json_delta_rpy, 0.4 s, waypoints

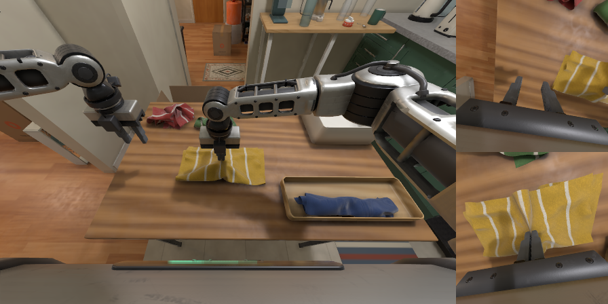R 401 23 913, -1 0 -100, 0 -100 0, 2. L 411 278 992, 0 0 -100, 0 -100 0, 40. Base. Head 0 54. Camera 113 0 1339, 58 0 -81, 0 -100 0

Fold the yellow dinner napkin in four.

{"right": {"position": {"x": 0.0, "y": 0.8, "z": -25.6}, "grip": 0.01}, "left": {"position": {"x": 0.1, "y": 0.0, "z": -0.3}}}
